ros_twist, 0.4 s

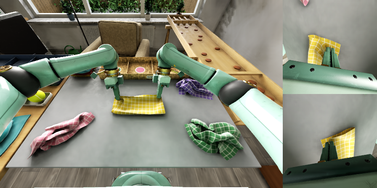R 530 -95 795, -41 9 -91, -91 -4 41, 2. L 521 127 795, -40 -9 -91, 91 -5 -40, 2. Base. Head 0 52. Camera 217 0 1205, 62 0 -78, 0 -100 0

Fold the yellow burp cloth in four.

right_twist: {linear: {x: -0.003, y: 0.001, z: -0.004}, angular: {x: 0.01, y: 0.00, z: 0.00}}
right_gripper: {position: 0.017}
left_twist: {linear: {x: -0.001, y: 0.011, z: -0.004}, angular: {x: 0.00, y: 0.00, z: 0.00}}
left_gripper: {position: 0.017}
cmd_vel: {linear: {x: 0.000, y: 0.000}, angular: {z: 0.000}}
head: {pan: 0.00, tilt: 0.00}
